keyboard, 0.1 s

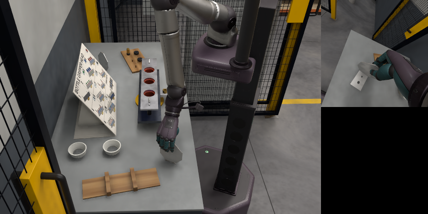R 46 948 893, 0 100 0, -30 0 -95, 0, tips 16 40 124, 21 53 126, 4 52 125, -13 50 122, -28 49 110. Base. Camera 1033, 0 63 77, 100 0 0

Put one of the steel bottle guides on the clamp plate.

-
